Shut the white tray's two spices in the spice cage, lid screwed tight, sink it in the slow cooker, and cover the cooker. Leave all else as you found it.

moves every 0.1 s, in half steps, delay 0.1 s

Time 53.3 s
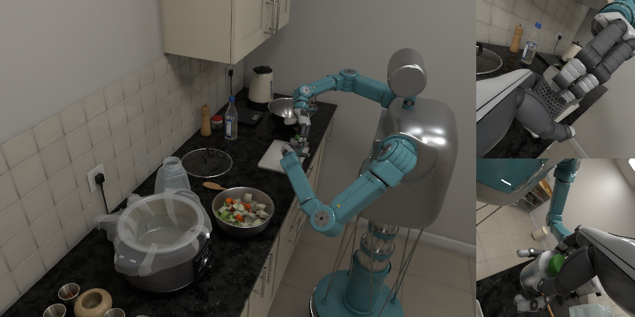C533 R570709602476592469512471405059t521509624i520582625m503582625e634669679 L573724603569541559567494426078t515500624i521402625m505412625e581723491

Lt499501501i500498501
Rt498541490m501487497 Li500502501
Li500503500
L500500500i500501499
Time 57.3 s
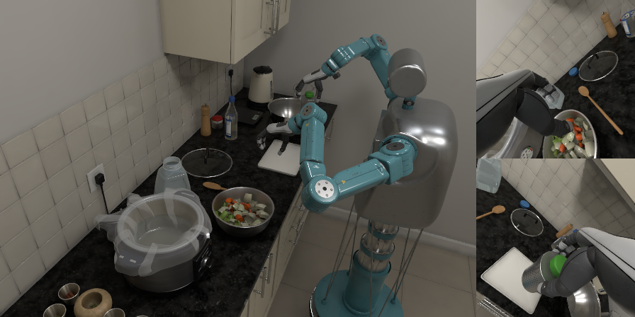C533 R581673633501600499405501530059t514509624i522582626m505584625e655629678 L535687549484599505591517463052t515486625i521420625m504419625e564679472

hold
hold
hold
R500498500500500500500t503543489i499473494
B500500499
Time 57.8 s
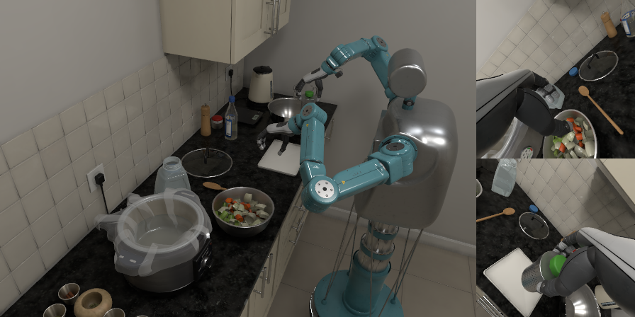C533 R581673633502600500403502522059t516509625i521582626m504584625e657632680 L535687548484599505591517463052t515486625i521420625m504419625e564679472

B504500492
B512500478
B522500462
B529500448
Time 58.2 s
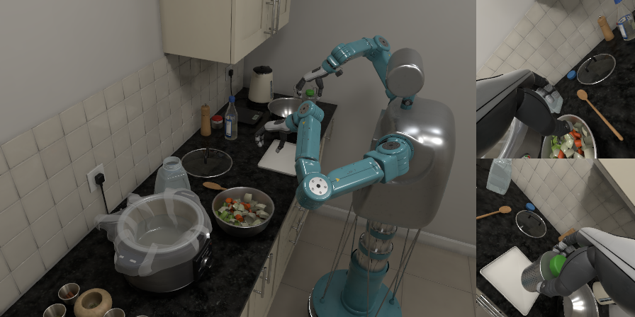C533 R582672638501600500404501526059t516509625i522582625m504584625e659632681 L532687555484599506590517459052t515486625i521420625m504419625e560679476

B534500438
B537500433
Rt502543489m501485497 B539500431
B537500433
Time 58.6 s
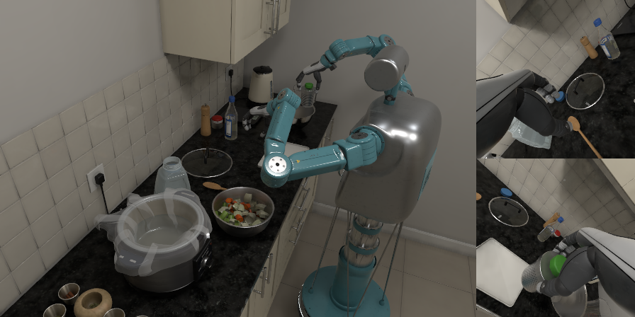C533 R584672659501600499410501544059t516509625i522582625m504584625e668632686 L520687587486599509580517443052t515486625i521420625m504419625e534679502

B534500439
B528500449
B521500462
B512500477
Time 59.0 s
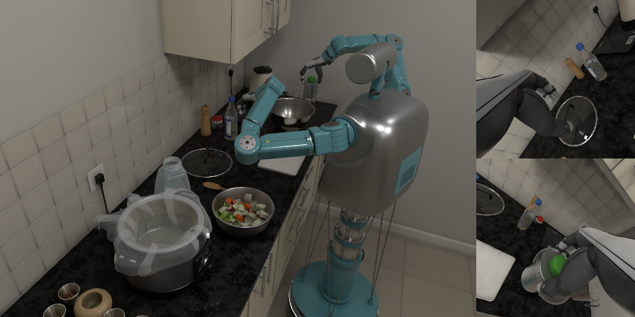C533 R590673679501600499419502559059t516509625i522582625m504584625e678632690 L514688619488599511569516430052t515486625i521420625m504419625e512679534

hold
hold
hold
hold
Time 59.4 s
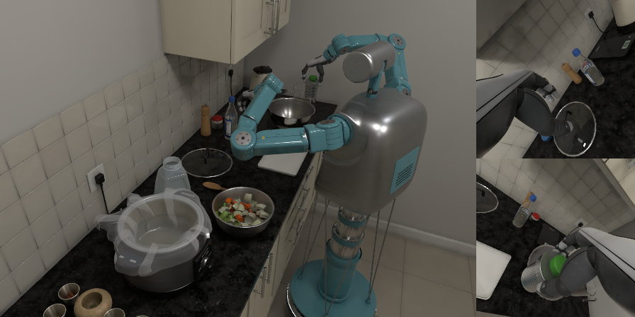C533 R592672680501600499421501561059t516509625i522582625m504584625e681632690 L515687623488599511567517428052t515486625i521420625m504419625e509679541

hold
hold
hold
hold
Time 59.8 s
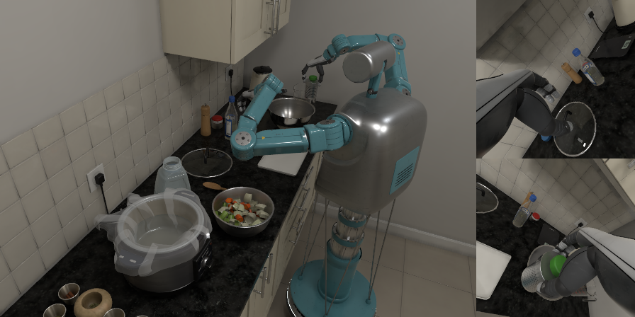C533 R592673681501600499421502561059t516509625i522582625m504584625e681632690 L515687623488599511567517428052t515486625i521420625m504419625e509679541

Rt502542490
L496504502500498500500
L488514501500494498500
L476526502498488498500
L460540503498480496500
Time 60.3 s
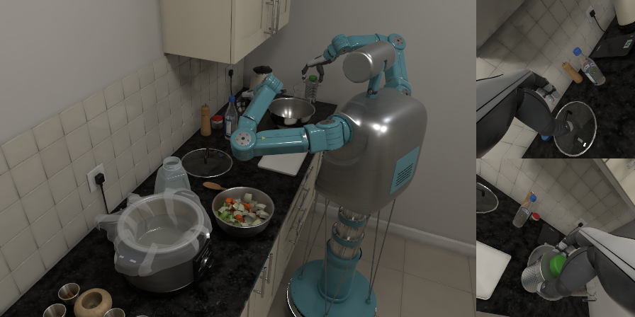C533 R592672681501600499421502561059t515509625i522582625m504584625e681632690 L513689623488599511569516429052t515486625i521420625m504419625e509679541

L447552508498472494500
L435564509496466494500
L429570509496464494500
L425572507496462494500
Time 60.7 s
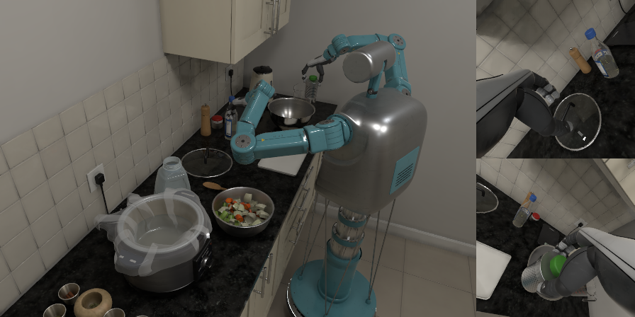C533 R592672681501600499421502561059t515509625i522582625m504584625e681632690 L503699624490599507581512443052t515486625i521420625m504419625e510683542

L425572507498462494500
L427574509498462494500
L429574509496462494500
L427572509496462494500
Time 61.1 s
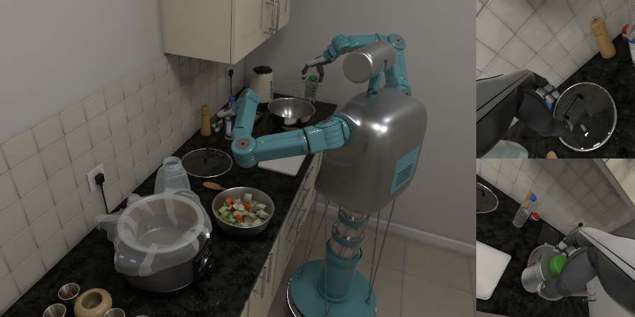C533 R592672681501600499421501561059t515509625i522582625m504584625e681632690 L488715626495600503594506467052t515486625i521420625m504419625e511689546

L431568507498464496500e507514539
L437560508498470496500
L449546506498474496500
L464534505500482498500
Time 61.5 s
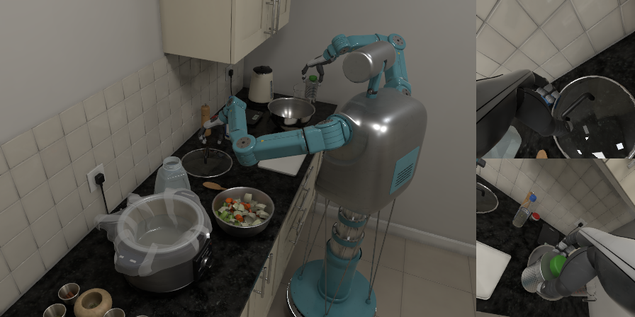C533 R592673681501600499421502561059t515509625i522582625m504584625e681632690 L474729627499600499600501492052t515486625i521420625m504419625e513692554

L478520504500488500500
L490510501
hold
hold
